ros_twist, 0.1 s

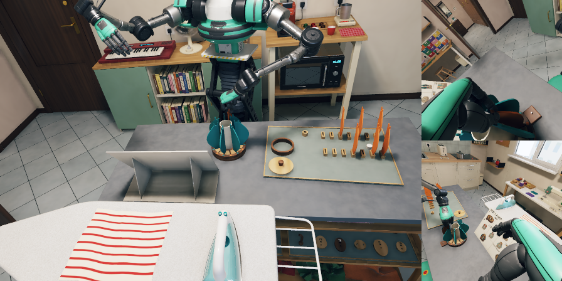R 533 -213 1339, -34 26 -90, 59 81 1, 96, tips 15 -12 123, 21 106 124, 4 106 125, -13 107 122, -28 104 102. L 386 173 981, -2 -6 -100, -20 98 -5, 0, tips 15 -39 125, 16 -54 126, 7 -44 67, -10 -41 60, -21 -40 54. Base. Camera 1414 710 1764, -65 -42 -63, -45 88 -13

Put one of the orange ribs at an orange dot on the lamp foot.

right_twist: {linear: {x: 0.000, y: 0.000, z: 0.000}, angular: {x: 0.00, y: 0.00, z: 0.00}}
right_gripper: {position: 0.096}
right_thumb: {thumb_x: 0.000, thumb_y: 0.000, thumb_z: 0.000}
right_index: {index_x: 0.000, index_y: 0.000, index_z: 0.000}
right_middle: {middle_x: 0.000, middle_y: 0.000, middle_z: 0.000}
right_ring: {ring_x: 0.000, ring_y: 0.000, ring_z: 0.000}
right_little: {little_x: 0.000, little_y: 0.000, little_z: 0.000}
left_twist: {linear: {x: -0.001, y: -0.010, z: 0.002}, angular: {x: -0.03, y: -0.07, z: -0.09}}
left_gripper: {position: 0.000}
left_thumb: {thumb_x: 0.000, thumb_y: 0.000, thumb_z: 0.000}
left_index: {index_x: 0.000, index_y: 0.000, index_z: 0.000}
left_middle: {middle_x: 0.000, middle_y: 0.000, middle_z: 0.000}
left_ring: {ring_x: 0.000, ring_y: 0.000, ring_z: 0.000}
left_little: {little_x: 0.000, little_y: 0.000, little_z: 0.000}
cmd_vel: {linear: {x: 0.000, y: 0.000}, angular: {z: 0.00}}
